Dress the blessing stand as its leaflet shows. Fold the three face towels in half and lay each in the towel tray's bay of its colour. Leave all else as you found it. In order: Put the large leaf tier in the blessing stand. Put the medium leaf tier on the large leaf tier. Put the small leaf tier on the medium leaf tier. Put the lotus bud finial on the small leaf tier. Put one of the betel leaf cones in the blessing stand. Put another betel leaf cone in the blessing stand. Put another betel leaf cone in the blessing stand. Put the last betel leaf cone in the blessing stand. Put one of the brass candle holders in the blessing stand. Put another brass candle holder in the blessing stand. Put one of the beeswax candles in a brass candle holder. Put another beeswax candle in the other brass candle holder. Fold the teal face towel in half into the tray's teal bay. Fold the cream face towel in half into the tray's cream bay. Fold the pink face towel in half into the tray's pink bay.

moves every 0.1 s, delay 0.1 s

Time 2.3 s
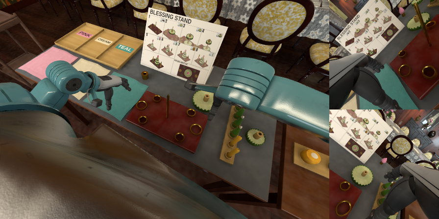C558 R540592313500600500554500584096t515488623i521606624m504606625e592557260 L451616336500600500446500416096t515512623i521394624m504394625e392589264 E532558

hold
R501502503501500501500t500506501i500494501m500494500e503497499
R503505508502500503500t500511501i500489501m500488500e506493498
R506510515503500505500t500512501i500488501m500488500e511490495
R509514521505500508500t500512500i500488500m500488500e513492492
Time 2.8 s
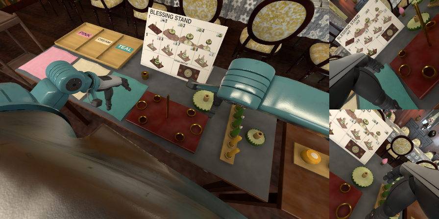C558 R541594315497600502554500584086t515496624i521596626m504597625e593555260 L451616336500600500446500416096t515512623i521394624m504394625e392589264 E532558

R511516526506500509500t500512500i500489500m500488500
R512518529507500510500t500505500i500498500m500498500
R511519528507500510500t501518499i500489499m500494499
R511517526506500510500t500503500i500497500m500496500
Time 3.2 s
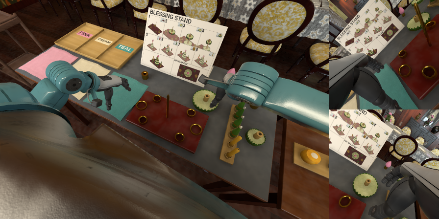C558 R545601327484598510554500584064t515508624i521587626m504588625e597556256 L451616336500600500446500416096t515512623i521394624m504394625e392589264 E532558

R509514520505500508500t500513499i500491500m500493500
R506510514504500505500t499495500i500502500m500499500
R503505508503500503500
R501502504t500493500m500501500
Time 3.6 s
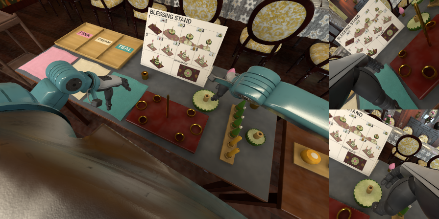C558 R547606334475595516554500584051t515516624i521580625m504582625e598560253 L451616336500600500446500416096t515512623i521394624m504394625e392589264 E532558

hold
R500500500
hold
R500501500
R500504503501500501500
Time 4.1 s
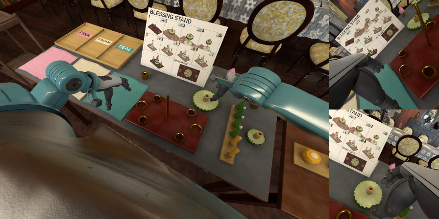C558 R548606335474595517554500584057t515511624i521583625m504583625e598561253 L451616336500600500446500416096t515512623i521394624m504394625e392589264 E532558

R501509508501500502500
R503514512502500503500
R504518515503500504500
R504521517503500505500
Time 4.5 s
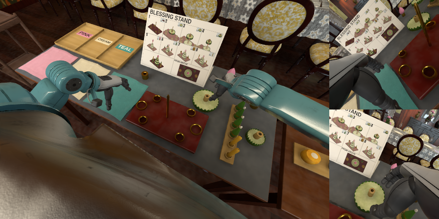C558 R548611339471594519554500584057t515511624i521583625m504583625e597563253 L451616336500600500446500416096t515512623i521394624m504394625e392589264 E532558

R504522519504500506500
R504523519504500506500
R504523519504500506500
R504525517504500506500
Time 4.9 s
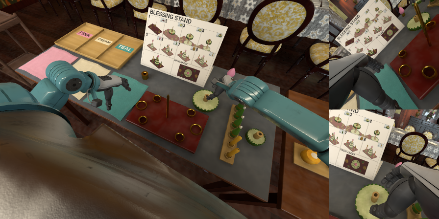C558 R550620347463590523553500585057t515511624i521583625m504583625e594568253 L451616336500600500446500416096t515512623i521394624m504394625e392589264 E532558

R503526515504500505500
R503527511503500503500
R501528508
R500526505
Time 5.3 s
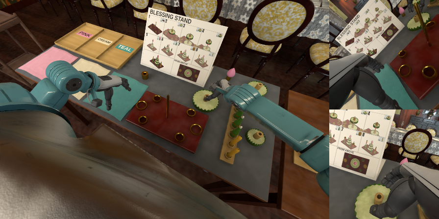C558 R551631353457587526553500585057t515511624i521583625m504583625e589573254 L451616336500600500446500416096t515512623i521394624m504394625e392589264 E532558

R499523503
R500517501
R500512500
hold
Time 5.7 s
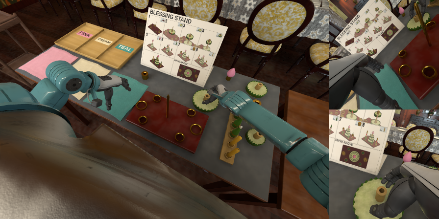C558 R551640354458587527553500585057t515511624i521583625m504583625e583577255 L451616336500600500446500416096t515512623i521394624m504394625e392589264 E532558

hold
hold
Rt500504500i500496500m500497500
Rt500506500i500495500m500495500
Rt500506500i500495500m500495500
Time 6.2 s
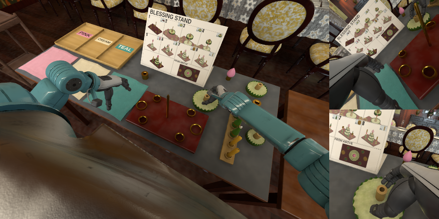C558 R551641354458587527553500585053t515513624i521581625m504581625e583577255 L451616336500600500446500416096t515512623i521394624m504394625e392589264 E532558

Rt500505500i500495500m500495500
Rt500504500i500495500m500495500
Rt500503500i500495500m500495500
Rt500503500i500495500m500495500
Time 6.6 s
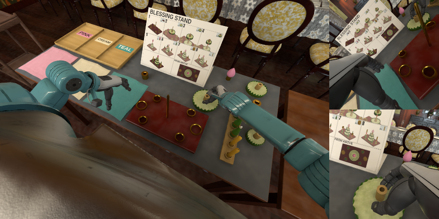C558 R551641354458587527553500585041t515519624i521574625m504575625e583577255 L451616336500600500446500416096t515512623i521394624m504394625e392589264 E532558

Rt500503500i500495500m500495500
Rt500504500i500495500m500495500
Rt500504500i500501500m500495500
Rt500504500i500501500m499500500
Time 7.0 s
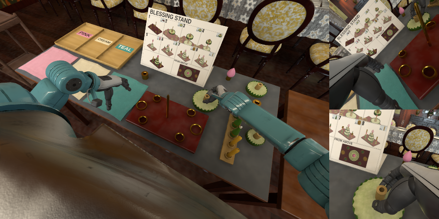C558 R551641354458587527553500585032t515522624i521570626m504569625e583577255 L451616336500600500446500416096t515512623i521394624m504394625e392589264 E532558

Rt500504500m500501500
Rt500504500
Rt500504500
Rt500504500
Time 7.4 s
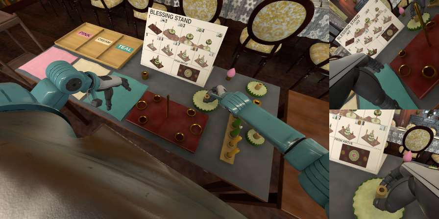C558 R551641354458587527553500585028t516527624i521571626m504569625e583577255 L451616336500600500446500416096t515512623i521394624m504394625e392589264 E532558

Rt499504500
Rt499504500
hold
Rt500503500
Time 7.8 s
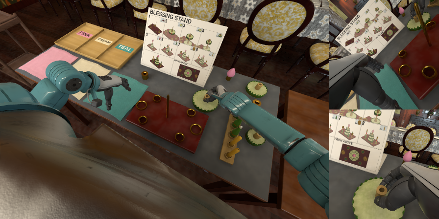C558 R551641354458587527553500585024t515532624i521571626m504570625e583577255 L451616336500600500446500416096t515512623i521394624m504394625e392589264 E532558

Rt500504500
Rt501503499i500496499m500498499
Rt501512496i500491498m500495499
Rt502520492i499486496m500492497
Rt502521491i499486496
R500500500t501514495i499491498m500494498
Ri500491498
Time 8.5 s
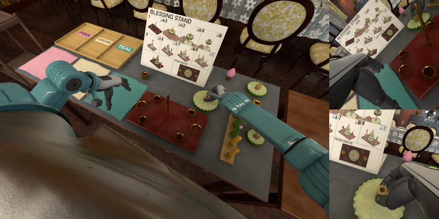C558 R551641354458587527553500585018t515535624i521568625m504568625e583577255 L451616336500600500446500416096t515512623i521394624m504394625e392589264 E532558

R499496500
R499490500m501495499
R499480499
R499472498
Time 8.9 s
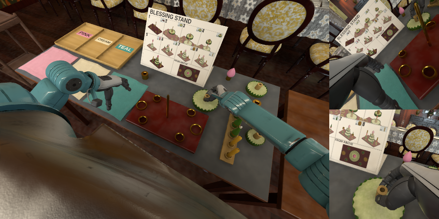C558 R550639354458587527553500585019t515535624i521568625m504568625e583577255 L451616336500600500446500416096t515512623i521394624m504394625e392589264 E532558

R498466496t502515495i499490498m500494498
R495463494t502517494i499489497m500493498
R493464491500498500500t503519493i499487496m500492497
R490467489500494500500t503520492i499486496
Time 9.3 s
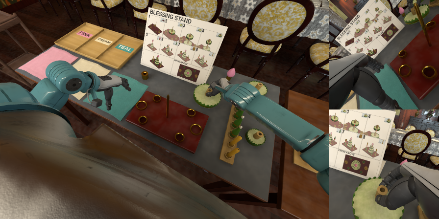C558 R549626352458587527553500585018t515535623i521568625m504568625e589572254 L451616336500600500446500416096t515512623i521394624m504394625e392589264 E532558

R487470486499490500500m501492497
R485471484499488500500
R484471483500488500500
R483472482500488501500
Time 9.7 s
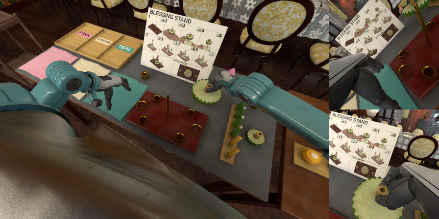C558 R544613346455587521543500590018t515535623i521568625m504568625e596565253 L451616336500600500446500416096t515512623i521394624m504394625e392589264 E532558

R482472481500487501500
R482472481500487500500
R482472481500488500500
R482472481499488500500
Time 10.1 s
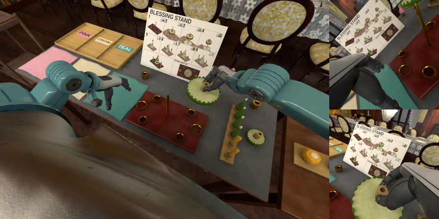C558 R536601338452587513526500597018t515535623i521568625m504568625e600559251 L451616336500600500446500416096t515512623i521394624m504394625e392589264 E532558

R484474483499489500500
R485476485500490500500
R488481488500492500500
R491487491500494501500
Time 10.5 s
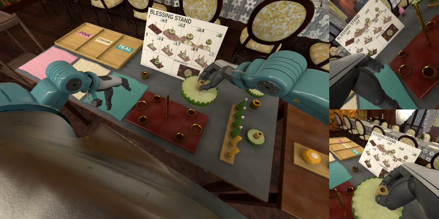C558 R529590331451587505510500599018t515535623i521568625m504568625e603553252 L451616336500600500446500416096t515512623i521394624m504394625e392589264 E532558

R495492495
R498497498500499500500
R500499500
hold
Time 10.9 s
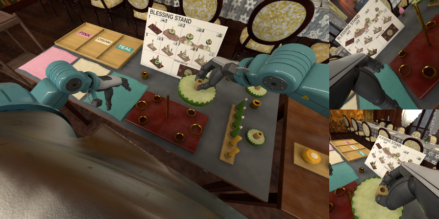C558 R527586328450587503505500600018t515535623i521568625m504568625e603551252 L451616336500600500446500416096t515512623i521394624m504394625e392589264 E532558

hold
R495499500
R490499500500500499500
R483499499500500498500
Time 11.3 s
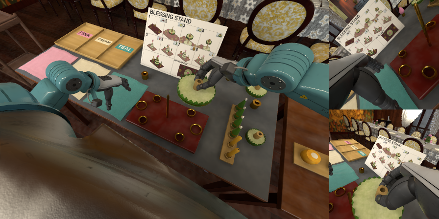C558 R525586328450587503505500600018t515535623i521568625m504568625e603550252 L451616336500600500446500416096t515512623i521394624m504394625e392589264 E532558

R478499499500500497500
R474499499501500497500
R472499500501500497500
R471500499501500496500
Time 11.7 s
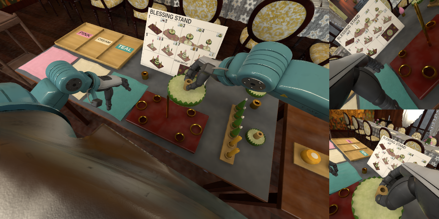C558 R516586328454589503505499600018t515535623i521568625m504568625e597550257 L451616336500600500446500416096t515512623i521394624m504394625e392589264 E532558

R472500499501500496500
R475501500
R479503500500500499500
R485505500
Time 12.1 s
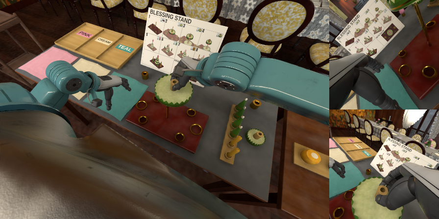C558 R505587328458591504505498600018t515535623i521568625m504568625e589549264 L451616336500600500446500416096t515512623i521394624m504394625e392589264 E532558

R490504500
R495502500
hold
hold
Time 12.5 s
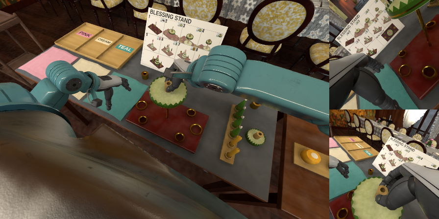C558 R501588328458591504505498600018t515535623i521568625m504568625e585550266 L451616336500600500446500416096t515512623i521394624m504394625e392589264 E532558

hold
R500502499
R500504499
R500505500
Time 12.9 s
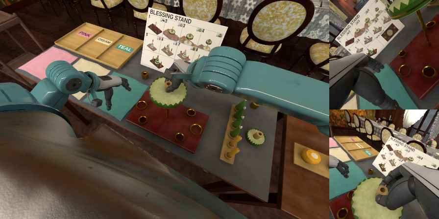C558 R501589327458591504505498600018t515535623i521568625m504568625e585551266 L451616336500600500446500416096t515512623i521394624m504394625e392589264 E532558

R500505501
R500506500
R500506499
R501506499t503519493i499486496
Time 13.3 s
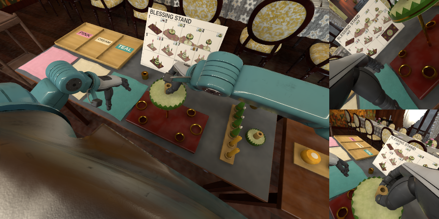C558 R501591328458591504505498600018t515535623i521568625m504568625e585552266 L451616336500600500446500416096t515512623i521394624m504394625e392589264 E532558

R501505500
R500505501
R500505501
R500505500
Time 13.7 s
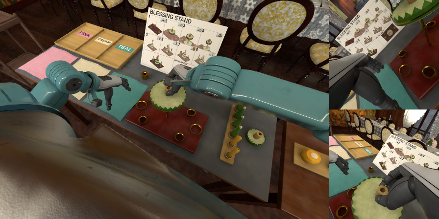C558 R501594328458591504505498600018t515535623i521568625m504568625e585553265 L451616336500600500446500416096t515512623i521394624m504394625e392589264 E532558

R500505500
R500506500
R500506500
R500505499
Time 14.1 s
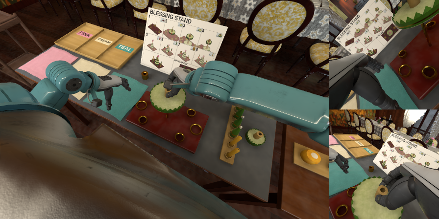C558 R501597328458591504505498600018t515535623i521568625m504568625e585555265 L451616336500600500446500416096t515512623i521394624m504394625e392589264 E532558

R500505499
R500505500
R500506500
R500505500
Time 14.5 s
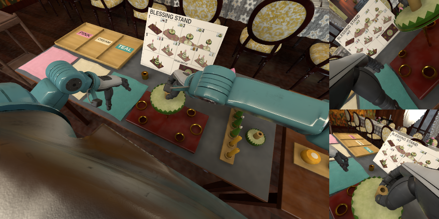C558 R501599328458591504505498600018t515535623i521568625m504568625e584556265 L451616336500600500446500416096t515512623i521394624m504394625e392589264 E532558

R500505500
R500505500
R500506500
R500505500
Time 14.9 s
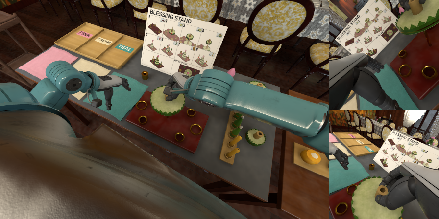C558 R501601328458591504505498600018t515535623i521568625m504568625e584558265 L451616336500600500446500416096t515512623i521394624m504394625e392589264 E532558

R500505500
R500505500
R500506500
R500506500
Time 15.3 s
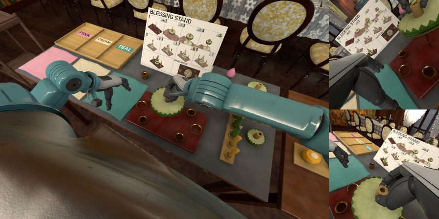C558 R501604328458591504505498600018t515535623i521568625m504568625e584559264 L451616336500600500446500416096t515512623i521394624m504394625e392589264 E532558

R500505500
R500504500
R500504500
R500503500
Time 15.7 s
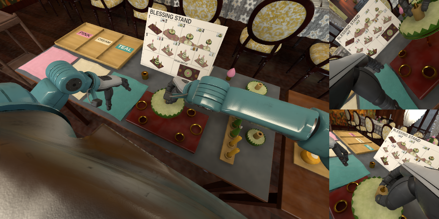C558 R501606328458591504505498600018t515535623i521568625m504568625e584560264 L451616336500600500446500416096t515512623i521394624m504394625e392589264 E532558

hold
hold
hold
R501502500
R501504500
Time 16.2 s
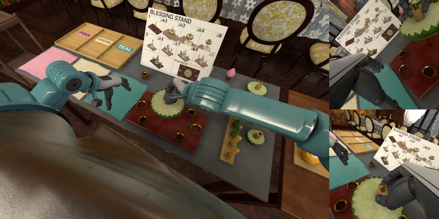C558 R501607328458591504505498600018t515535623i521568625m504568625e584561264 L451616336500600500446500416096t515512623i521394624m504394625e392589264 E532558

R500505500
R500505500
R500506499
R500506499
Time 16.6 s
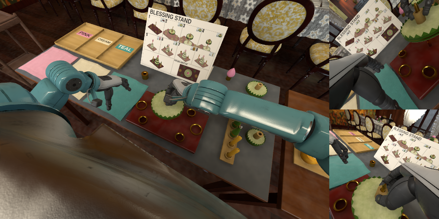C558 R501609328458591504505498600018t515535623i521568625m504568625e583562263 L451616336500600500446500416096t515512623i521394624m504394625e392589264 E532558

R500505500
R500505500e499506498
R500505500e499506498
R500505500e499505498
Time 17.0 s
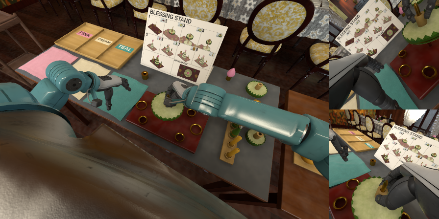C558 R501612327458591504505498600018t515535623i521568625m504568625e583564263 L451616336500600500446500416096t515512623i521394624m504394625e392589264 E532558

R500505500
R500506500
R500506500
R500505500
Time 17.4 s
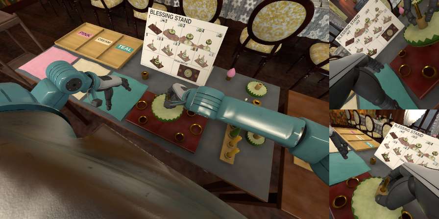C558 R501615328458591504505498600018t515535623i521568625m504568625e583566262 L451616336500600500446500416096t515512623i521394624m504394625e392589264 E532558

R500505500
R500505500
R500505500
R500505500
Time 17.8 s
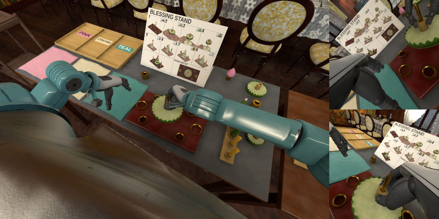C558 R501617328458591504505498600018t515535623i521568625m504568625e582567262 L451616336500600500446500416096t515512623i521394624m504394625e392589264 E532558

R500506500
R500506500
R500505500
R500505500
